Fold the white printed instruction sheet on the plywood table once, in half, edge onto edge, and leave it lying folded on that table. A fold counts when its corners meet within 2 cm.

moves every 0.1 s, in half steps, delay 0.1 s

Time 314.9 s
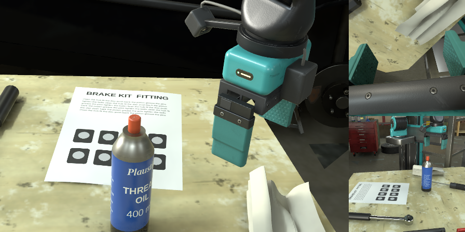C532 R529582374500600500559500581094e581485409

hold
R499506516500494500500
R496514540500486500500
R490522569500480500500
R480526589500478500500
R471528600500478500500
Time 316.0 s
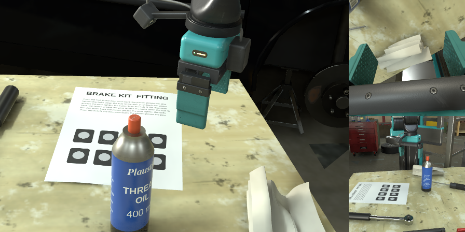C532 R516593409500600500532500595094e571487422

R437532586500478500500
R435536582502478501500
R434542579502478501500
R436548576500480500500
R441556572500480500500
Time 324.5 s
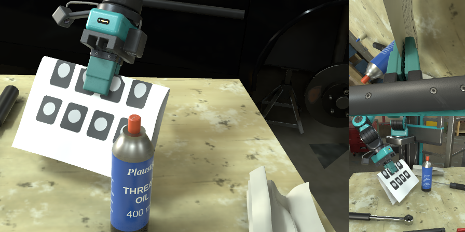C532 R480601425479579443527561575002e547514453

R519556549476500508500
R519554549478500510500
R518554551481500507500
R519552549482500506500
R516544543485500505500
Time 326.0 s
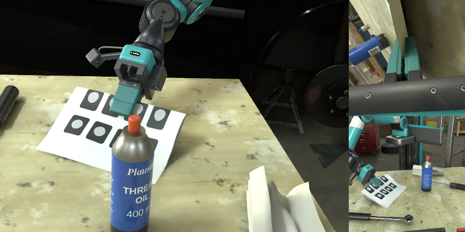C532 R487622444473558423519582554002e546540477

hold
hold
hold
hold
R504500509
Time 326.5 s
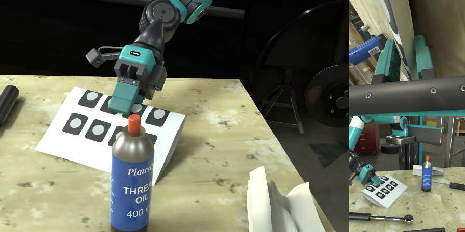C532 R487622444473558423519582554024e546540477

R507498519
R512496533500500500503
R515490545501500498506
R518482554513500494500
R519470552528500489525
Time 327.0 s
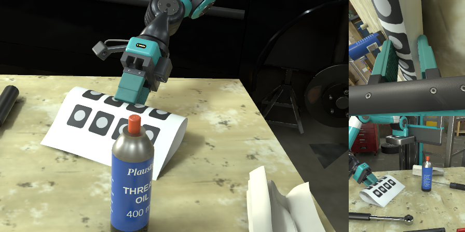C532 R489621452473559424520581555030e548540481

R517448541536500487500
R511430528537500486529
R504420512537500486500
R502424504536500487500
R501450498523500493500
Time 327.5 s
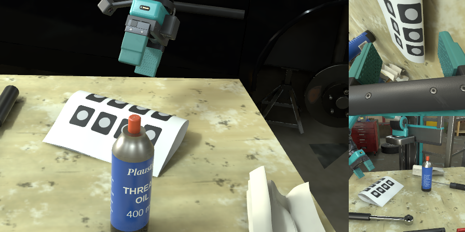C532 R492606460481582446528558577080e554517475

R501482498509500496500
hold
hold
hold
hold
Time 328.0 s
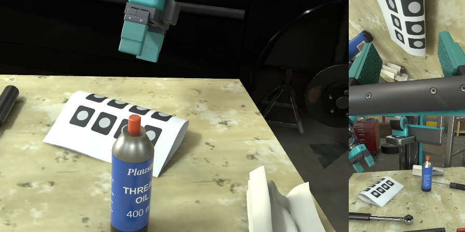C532 R492601460483586452529551581080e556510469

hold
hold
hold
hold
hold
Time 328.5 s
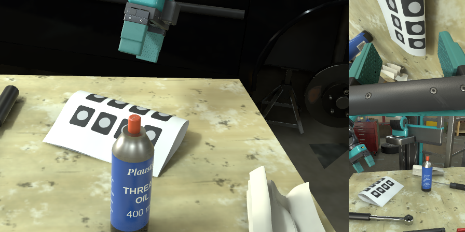C532 R492601460483586452529551581080e556510469

hold
hold
hold
hold
hold
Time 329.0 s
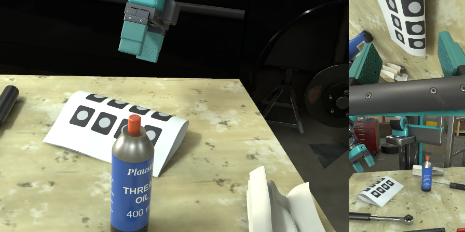C532 R492601460483586452529551581080e556510469

done
